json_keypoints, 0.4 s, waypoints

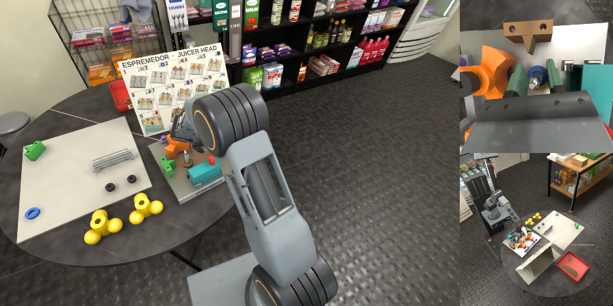R 565 -10 65, 22 -58 -78, -93 -36 0, 36. Base. Head -20 49. Camera 13 140 665, 62 -23 -75, -35 -94 0
{"arm": {"points": [538.6, 59.6, 159.5, 591.4, 0.2, 65.4, 539.4, -19.7, 65.3]}, "base": [0.0, 0.0, 0.000], "head": [-0.352, 0.849]}

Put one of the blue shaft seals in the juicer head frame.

{"arm": {"points": [537.9, 60.2, 156.0, 574.1, -5.6, 61.9, 555.4, -12.8, 61.8]}}
